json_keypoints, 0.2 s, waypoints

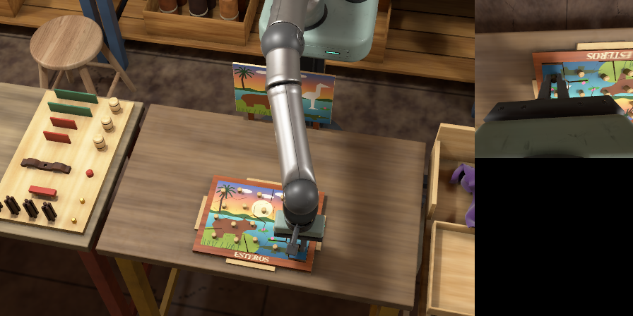R 743 124 36, 0 0 -100, 6 -100 0, 11. Base. Camera 1502 222 1480, -55 -17 -81, -22 97 -5
{"arm": {"points": [743.0, 124.2, 155.9, 741.9, 139.5, 35.9, 743.9, 108.8, 35.9]}, "base": [0.0, 0.0, 0.000]}

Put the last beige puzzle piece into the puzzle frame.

{"arm": {"points": [743.6, 123.4, 153.9, 742.6, 137.4, 33.9, 744.4, 109.3, 33.9]}, "base": [0.0, 0.2, 0.000]}
